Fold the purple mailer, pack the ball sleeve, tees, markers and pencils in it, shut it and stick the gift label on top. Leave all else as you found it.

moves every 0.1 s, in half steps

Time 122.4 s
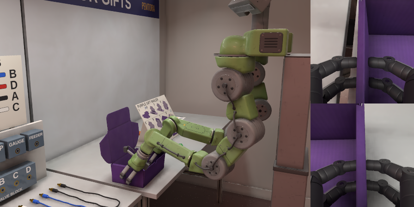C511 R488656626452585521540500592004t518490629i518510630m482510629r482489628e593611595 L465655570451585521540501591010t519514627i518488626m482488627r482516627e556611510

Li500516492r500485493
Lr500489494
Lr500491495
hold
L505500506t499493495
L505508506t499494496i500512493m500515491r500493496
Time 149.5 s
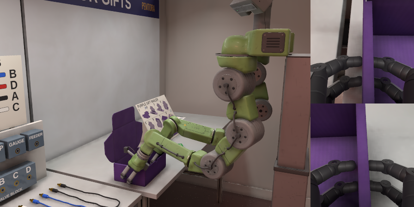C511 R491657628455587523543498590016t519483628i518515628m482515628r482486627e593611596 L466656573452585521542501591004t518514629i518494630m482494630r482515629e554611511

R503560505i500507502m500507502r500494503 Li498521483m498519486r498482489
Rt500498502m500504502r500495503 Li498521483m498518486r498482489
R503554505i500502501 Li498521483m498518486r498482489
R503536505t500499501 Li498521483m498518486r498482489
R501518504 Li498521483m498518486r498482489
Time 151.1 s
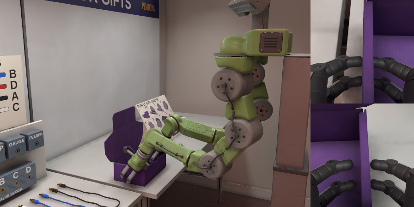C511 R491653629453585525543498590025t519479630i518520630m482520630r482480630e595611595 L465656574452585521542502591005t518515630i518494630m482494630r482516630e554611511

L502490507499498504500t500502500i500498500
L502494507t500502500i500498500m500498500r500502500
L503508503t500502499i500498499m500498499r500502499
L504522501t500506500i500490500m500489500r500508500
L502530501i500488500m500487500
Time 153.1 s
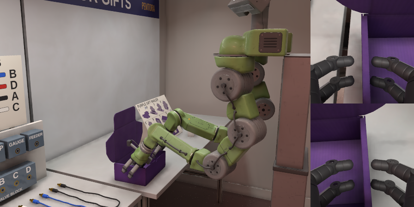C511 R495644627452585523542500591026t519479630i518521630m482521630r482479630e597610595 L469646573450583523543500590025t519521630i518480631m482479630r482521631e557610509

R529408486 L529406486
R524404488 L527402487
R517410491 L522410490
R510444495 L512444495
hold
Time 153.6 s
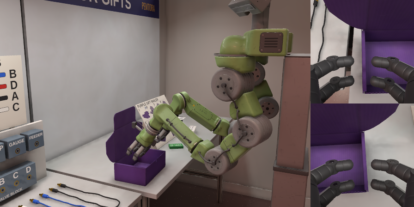C511 R499624625452585522542500591026t519479630i518521630m482521630r482479630e597605595 L474626571450583523543500590025t519521630i518480631m482479630r482521631e558606509

hold
hold
L502498499
R502498499
R502496499 L503498497
L503498497
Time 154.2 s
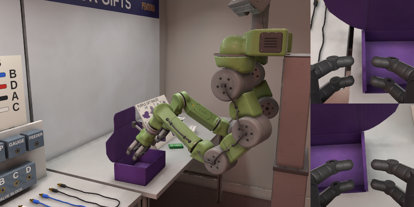C511 R499624625452585522543500591026t519479630i518521630m482521630r482479630e597605595 L474626571450583523543501590025t519521630i518480631m482479630r482521631e558606509

R502498499
R502500499 L502498499
hold
hold
L506508514492498483500t500506500i500494500m500494500r500505500
L512516531484496464500t500511501i500488500m500488500r500511500
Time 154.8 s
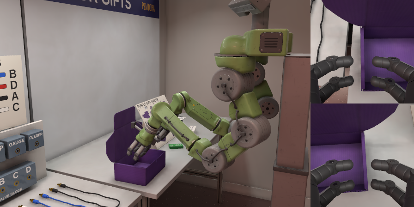C511 R500624625452585523543500591026t519479630i518521630m482521630r482479630e597605595 L475627572457588520542500591031t519524630i518477631m482477631r482523631e556605511

L515522540477496451500t500511502i500488502m500488502r500511501
L515528542477496445500i500492501
L511534533478496448500
L505534518480498456500i500499500m500499500
L505522506489500474500
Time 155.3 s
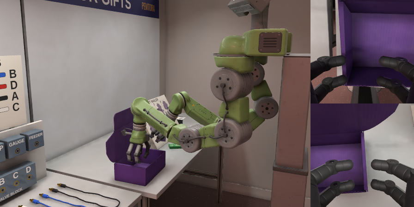C511 R499624625452585523543500590026t519479630i518521630m482521630r482479630e597605595 L479636580498600500539500592050t519533632i518467632m482467632r482533632e536592528

hold
hold
hold
L501500498500500500500
hold
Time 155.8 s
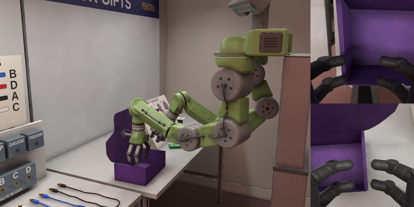C511 R500624625452585523543500591026t519479630i518521630m482521630r482479630e597605595 L479636580500600500539500592050t519533632i518467632m482467632r482533632e535591529

hold
hold
hold
L502508499
L502518499
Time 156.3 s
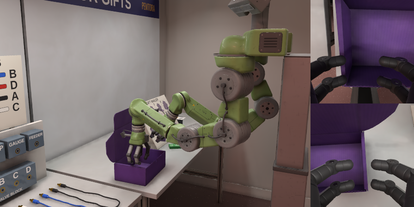C511 R499624625452585523543500591026t519479630i518521630m482521630r482479630e597605595 L479637580500600500539500592050t519533632i518467632m482467632r482533632e535592529

L502524499
L501524498
L501524498
L503530497
L502530499m500499503
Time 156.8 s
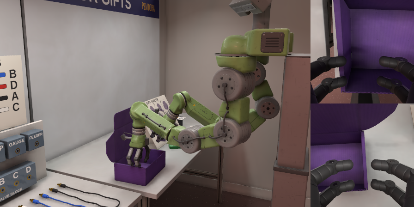C511 R500624625452585523542500591026t519479630i518521630m482521630r482479630e597605595 L479641580498600500539501592049t519533632i518468629m482468629r482533632e535593529

L502524499i500498503m500498504
L503508497i500498504
L503492497m500498505
L503476497i500497504
L501466496m500499503
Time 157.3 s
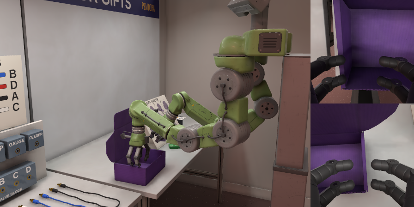C511 R499624625452585522543500591026t519479630i518521630m482521630r482479630e597605595 L479638580500600500539500592051t519533632i518466634m482466634r482533632e535592529

L503472497i500501499m500501499
hold
Lm500501498
L500498500
hold
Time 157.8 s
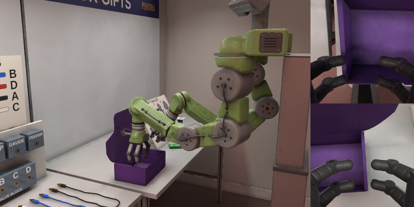C511 R499624625452585522543500591026t519479630i518521630m482521630r482479630e597605595 L479635580500600500539500592050t519533632i518467632m482467632r482533632e535591529

Lt500505505i500495505m500495505r500505505
Lt500515511i500482512m500482512r500518512
Lt500529514i500473514m500473514r500527514
Lt500534509i500470510m500470510r500531510
Lr500520504
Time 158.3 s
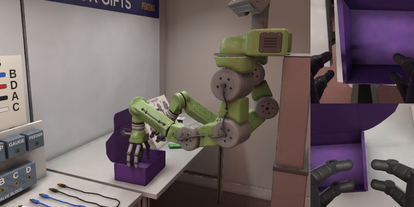C511 R500624625452585523543500591026t519479630i518521630m482521630r482479630e597605595 L479635580500600500539500592114t519566647i518436647m482436647r482565647e535591529

Lt500513500i500486500m500486500r500514500
hold
hold
hold
Rt499499501i500501501m500500501r500499501
Rt499491508i500508508m500508508r500491508
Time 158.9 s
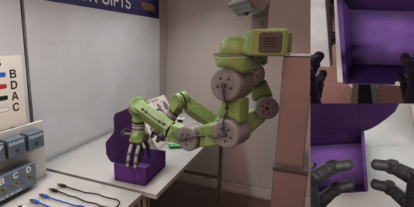C511 R499624625452585522543500591027t518479631i518522631m482522631r482479631e597605595 L479635580500600500539500592126t519574647i518426647m482426647r482574646e535591529

Rt500476515i500526516m500526516r500474516
Rt500457516i500540516m500540516r500460516
Rt500458508i500543508m500543508r500457508
Rt500475502
Rt500487498i500515498m500515498r500485498
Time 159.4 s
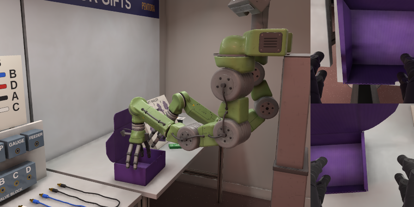C511 R499624625452585522543500591124t518431648i518571647m482571647r482429647e597605595 L479635580500600500539500592126t519574647i518426647m482426647r482574646e535591529

hold
hold
R520502531496512499500t500507500i500496500m500497500r500504500 L497482482499500502500
R537506565491524495500t500514500i500490500m500491500r500510500 L489466461501502504500t500497500i500503500m500503500r500496500
R551508590489532495500t500512500i500488500m500489500r500512500 L479466429504502507500t500492500i500508500m500508500r500491501
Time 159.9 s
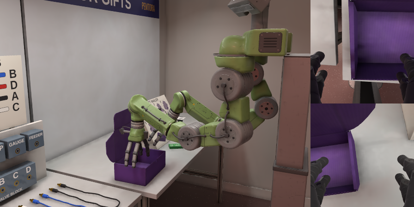C511 R504625634456587524552503585114t518437647i518567647m482567647r482434647e597605595 L477631574498600501540500592126t519572647i518428647m482428647r482572647e536590527

R556508600489536495500t500508499i500489499m500489499r500511499 L472476404503502509500t500489500i500512500m500512500r500487500
R559508603489538495500t500505500i500489500m500490500r500511500 L468482390503502509500t500490500i500511500m500511500r500488500
R559510605490538493500t500504500i500489500m500489500r500512500 L465482387503502509500t500492500i500511500m500511500r500489500
R558510607492538493500t500504500i500488500m500488500r500513500 L465484387503502509500t500494500i500511500m500511500r500489500
R556510606492538493500t500506500i500489500m500489500r500512500 L466484390503502509500t500495500i500511500m500511500r500488500
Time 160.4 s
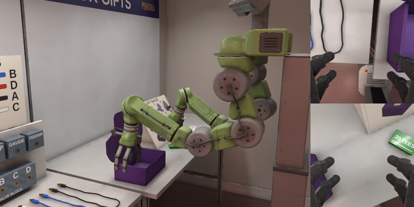C511 R519628663469591527578508562088t518445647i518549647m482550647r482452646e594603602 L468626545489599506542499591096t519558647i518446647m482446647r482553647e541591514

R559510605493540494500t500507500i500489500m500489500r500512500 L464484389503502511500t500494500i500511500m500511500r500489500
R558510607496540493500t500508500i500495500m500489500r500505500 L465482387503502511500t500493500i500510500m500510500r500496500
R559510605496540493500t500508500i500495500m500495500r500505500 L466482388503502511500t500492500i500504500m500504500r500495500
R559510605495540494500t500509500i500495500m500495500r500503500 L468484390503502511500t500492500i500503500m500504500
R558510607497540495500t500504500i500499500m500499500r500501500 L469484399502500509500t500501500i500504500m500504500r500496500
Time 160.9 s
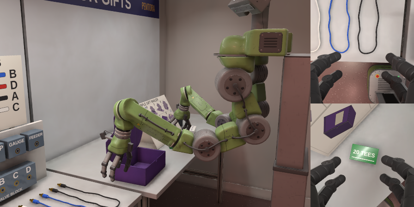C511 R534631691485594529595506530066t518458647i518540647m482540647r482461647e589600615 L459622516479597511544500590075t519547647i518456647m482456647r482544647e543591505

R558510607500540494500t500502500i500492499m500491499r500508499 L475486415502500509500t500493499i500518498m500518498r500483498
R559508605502540494500t500501500i500498500m500499500r500501500 L485492452t500498499i500501500m500501500r500499500
R559508605503540497500t500503500i500496500m500496500r500504500 L495498482t500496499m500497500
R558510607503540497500t500510499i500489499m500490499r500510499 Lt500499500
R557510604504540495500t500503500i500502500m500502500r500498500 L502498501r500504500
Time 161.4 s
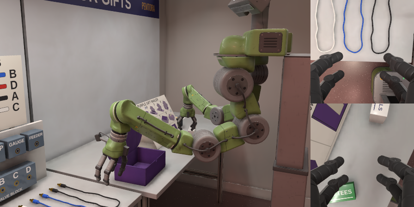C511 R549635720500595532600502494052t518464647i518532646m482531646r482468646e585595632 L456620507476597511544500590069t519544646i518458647m482458647r482542647e542591502

R551508594506536495500i500504500 Lm500498500
R544506578505530497500
R526502545504518499500i500503500
hold
hold
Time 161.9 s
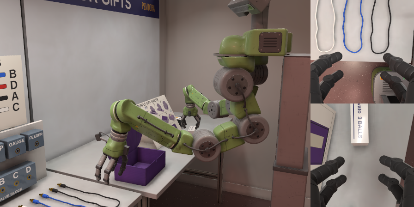C511 R557636734508594532597500476059t518462647i518538646m482537647r482462646e584589644 L456620508476597511544501590070t519543647i518458647m482457647r482543647e542591503

hold
hold
hold
hold
R498498499 L501500498
hold
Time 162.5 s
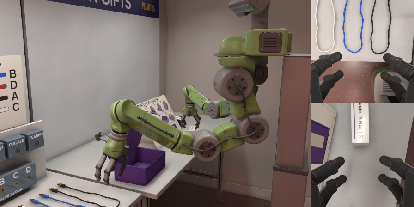C511 R556636734508594533597500476059t518462647i518538646m482538647r482462646e583589644 L456620508476597511544501590070t519543647i518458647m482457647r482543647e542591503

L501500498
L501500498
hold
B501496500
B505486499
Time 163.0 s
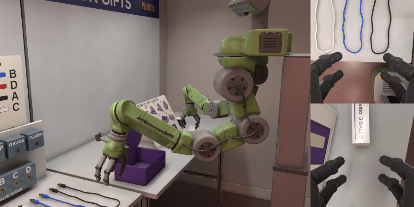C511 R556636735508594534597500476059t518462647i518538646m482538647r482462646e583589644 L456621508476597511544500590070t519543647i518458647m482457647r482543647e542591503

B509471499
B513459498
R505512512498500499500 B515453498
R505508510 B516452497
B514459498
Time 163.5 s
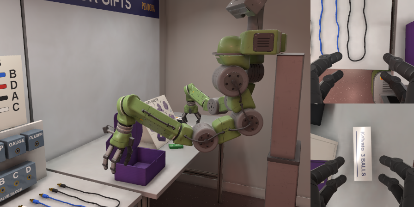C511 R561637760508594533597500475059t518462647i518538646m482538647r482462646e587589666 L459620535476597511545501589070t519543647i518458647m482457647r482543647e545591525

B510470499
B504486500
hold
hold
hold
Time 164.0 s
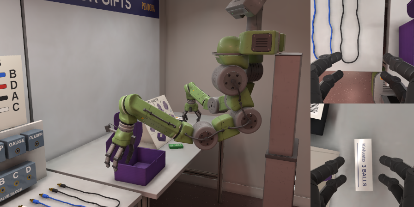C511 R562635763508594534597500476059t518462647i518538646m482538647r482462646e589589673 L460621537476597512544500590070t519543647i518458647m482457647r482543647e546591533

hold
hold
hold
hold
hold
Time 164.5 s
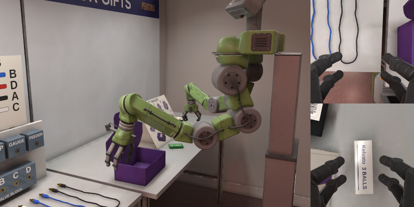C511 R562637765509594533597500475059t518462647i518538646m482538647r482462646e588589674 L460620540476597511545501589070t519543647i518458647m482457647r482543647e546591533

hold
hold
hold
hold
hold
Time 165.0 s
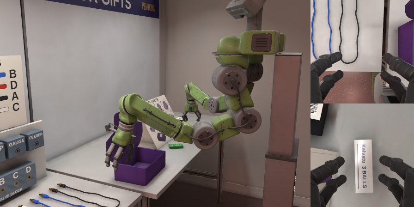C511 R562636764509594533597500475059t518462647i518538646m482538647r482462646e588589674 L460620539476597511545501590070t519543647i518458647m482457647r482543647e546591533

hold
hold
R503522497
R503548497
R503562497
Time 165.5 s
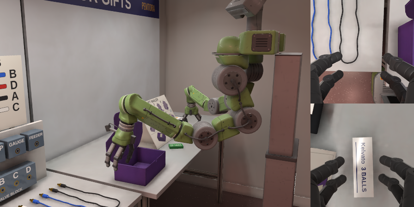C511 R563643764509594533597500475059t518462647i518538646m482538647r482462646e589591674 L460620539476597511545501590070t519543647i518458647m482457647r482543647e546591533

R503560497
R503548497
R503532497
R501514496
hold
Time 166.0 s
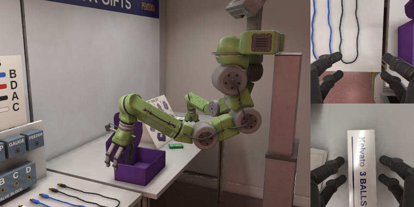C511 R563653764509594533597500475059t518462647i518538646m482538647r482462646e589594673 L460620539476597511545501590070t519543647i518458647m482457647r482543647e546591533

R501498498
hold
Rt500506500i500495500m500494500r500505500
Rt500512500i500489500m500489500r500511500
Rt500512500i500488500m500488500r500512500
Rt500503499i500495499m500495499r500504499
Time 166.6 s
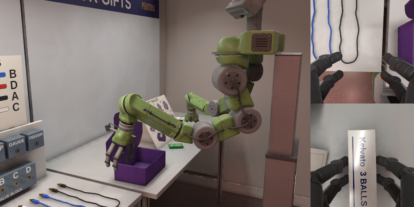C511 R563653764508594533597500475042t518472647i518530647m482529647r482470646e589594673 L460620539476597511545501590070t519543647i518458647m482457647r482543647e546591533

Rt500507497i500489497m500489497r500511497
Rt500514495i500480494m500480493r500519494
Rt500518494i500476492m500476492r500524492
Rt500517495i500477493r500523493
Ri500478493
hold
R501486498
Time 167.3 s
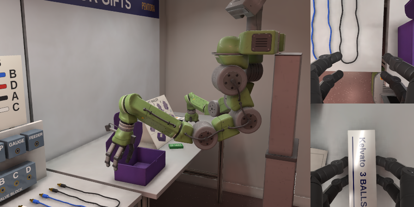C511 R563653764509594533597500475038t518473646i518527646m482527646r482473645e589594673 L460620539476597511545501590070t519543647i518458647m482457647r482543647e546591533

R501468498
R502444499
R503420497
R501410498
R501412498
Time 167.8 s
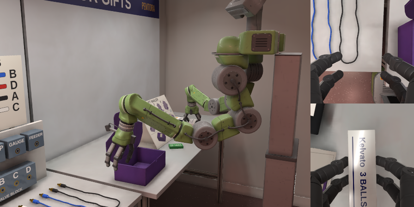C511 R563640764508594534597500476038t518473646i518527646m482527646r482473645e589590673 L460620539476597511545501590070t519543647i518458647m482457647r482543647e546591533

R501436498
R501468498
R501490498
hold
hold
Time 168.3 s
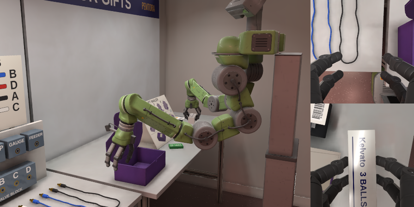C511 R563630764508594533597500476038t518473646i518527646m482527646r482473645e589587674 L460620539476597511545501590070t519543647i518458647m482457647r482543647e546591533

hold
hold
R503496497
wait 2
R501496498
hold
R498496491
R484496464498492499500
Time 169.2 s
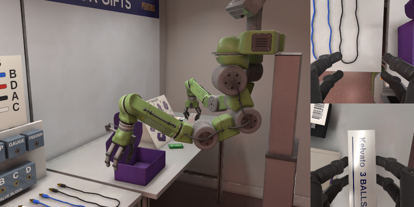C511 R563630764509594533597500475038t518473646i518527646m482527646r482473645e589587674 L460620539476597511545501590070t519543647i518458647m482457647r482543647e546591533

R467496430498484499500
R454496403496478499500
R446494392496476501500
R444496387494474500500
R442498385494474498500
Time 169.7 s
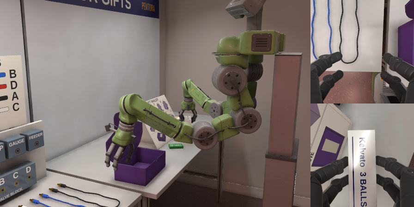C511 R551629740502595532600499495038t518473646i518527646m482527646r482473645e589594658 L460620539477597511545501590070t519543647i518458647m482457647r482543647e546591533

R444498387494474498500
R443498389494474500500
R444496387494472500500
R444496387496472501500
R444496387496474499500
